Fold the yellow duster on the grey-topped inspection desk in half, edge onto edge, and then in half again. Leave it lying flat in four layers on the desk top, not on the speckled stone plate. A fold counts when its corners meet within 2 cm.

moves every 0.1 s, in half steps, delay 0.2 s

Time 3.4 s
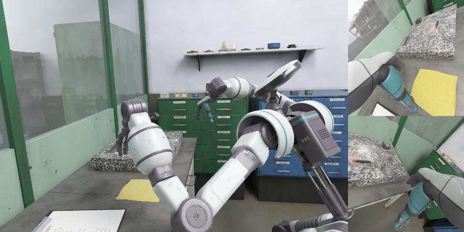C511 R546592652501600500443500582119t521486652i530630654m506630655e662557683 L445600511500600501558501418119t521514652i530370654m506370654e507627428

hold
R500496500 L500496500
R500486500e497498500 L500488500e498494504
R502472499e496492498 L502474499e496484508
R502462499e498480497 L502462499e496474508
R500454497e498470494 L502454499e495464506
R499444498e498462494 L500444500501500502500e491456509
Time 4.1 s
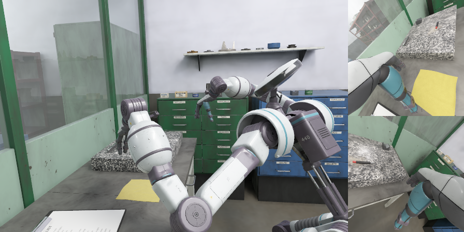C511 R546588652501600500443500582119t521486652i530630654m506630655e661555683 L445596511500600501558501419119t521514652i530370654m506370654e506623430

R500446500e498460494 L500446500e492456506
R501454502501500502500e501464494 L500456500e495462503
R501462502e502468496 L500462500e498466504
R500460500e501464494 L500458500e498462504
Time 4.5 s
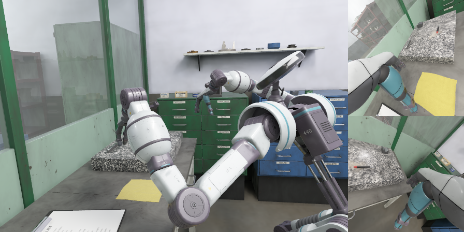C511 R546577652501600500443500582119t521486652i530630654m506630655e661548681 L445585511499600501558502418119t521514652i530370654m506370654e505615431

R500456500e501460494 L498456501e498458504
R500454500e501458494 L500456500e497458502
R500456500e501460494 L500456500e498460504
R500458500e501460494 L500456500e498460504
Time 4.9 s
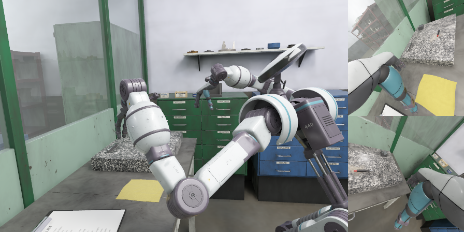C511 R546568652500600501443500582119t521486652i530630654m506630655e662540680 L445577511499600501558501418119t521514652i530370654m506370654e504607432

R500452500e501454494 L500452500e498456504
R500448500e503452493 L500450500e498454504
R500450500e503452493 L500450500e498454504
R500452500e504452492 L500454500e500456503
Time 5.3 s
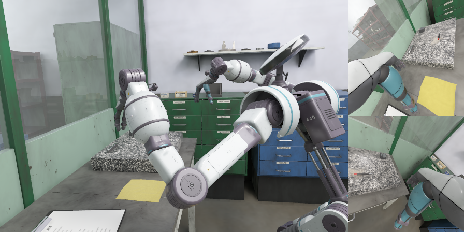C511 R546559652500600501443500582119t521486652i530630654m506630655e662531679 L445567511499600501558502418119t521514652i530370654m506370654e503598432

R500454500e504452492 L500454500e500456503
R500456500e504454492 L500454500e500458503
R500460500e504456492 L500460500e501462504
R498472501e504464492 L500470500e505468504
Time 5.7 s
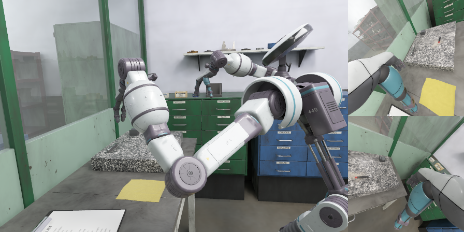C511 R546549652500600500443500582119t521486652i530630654m506630655e663521677 L445557511499600501558501418119t521514652i530370654m506370654e503589433

Re503476493 L498482501e505478504
R498500501499500498500 L498494501499500498500e502490503
hold
hold
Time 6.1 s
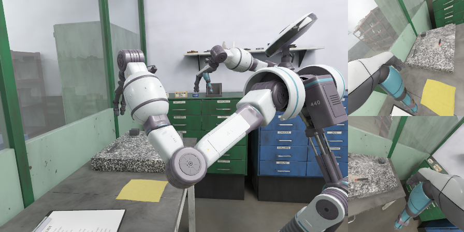C511 R546544652500600500443500582119t521486652i530630654m506630655e664516676 L445552511499600501558501418119t521514652i530370654m506370654e504584434

R500494500 L500498500
hold
hold
Li499500500m500508500
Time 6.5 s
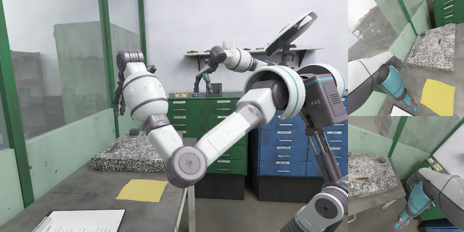C511 R546545652501600500443501582119t521486652i530630654m506630655e664516676 L445552511500600500558500418119t521514652i530370654m506370654e504584434

Li496500500m500532494
Li493500499m501562471
Li493500499m502563445
hold
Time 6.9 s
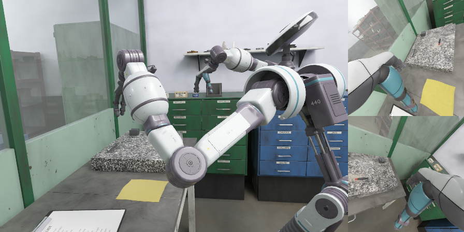C511 R546544652501600500443500582119t521486652i530630654m506630655e664516676 L445552511500600501558501418117t521514652i529371654m506382654e504584434

hold
Lm501503491
Lm501501493
hold
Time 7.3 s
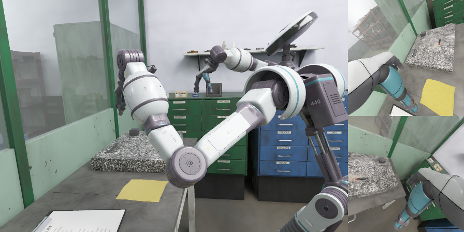C511 R546544652501600500443500582119t521486652i530630654m506630655e664516676 L445552511500600501558501418086t521514652i522371653m508445599e504584434

R500500500i499500500m500498500
Ri497500500m500476498
Ri494500500m501446482
Ri493500499m502433454
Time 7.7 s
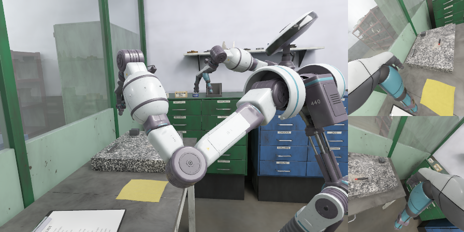C511 R546544652501600500443500582119t521486652i529630654m506629654e664516676 L445552511500600501558501418085t521514652i522371653m509445593e504584434

Rm502452448
Rm502479463
hold
Rm501498492
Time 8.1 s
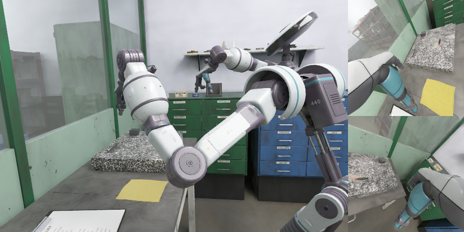C511 R546545652501600500443500582085t521486652i522626654m508557606e664516676 L445552511500600501558501418085t521514652i522371653m509445593e504584434

Rm500500494
hold
hold
L500502500500502500500
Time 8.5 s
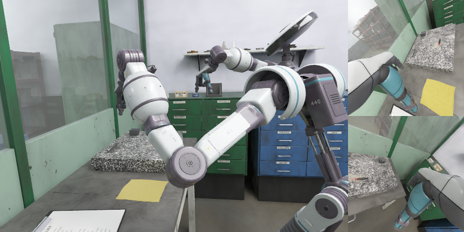C511 R546544652501600500443500582083t521486652i522625654m509554594e664516676 L445552511500600501558501418085t521514652i522371653m509445593e504584434

L500506500498504501500
L499512498497506500500e506496488
L500514497497508500500e508494484
L502516496497510500500e510494483
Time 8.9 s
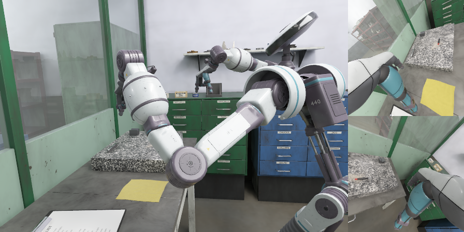C511 R546544652501600500443500582083t521486652i522625654m508555593e664516676 L445553511500600500556500417085t521514652i522371653m509445593e504584433

L503520498497512500500e510494483
L502522499497514500500e512492479
L500526497497516500500e512490479
L502528496496516498500e514490475
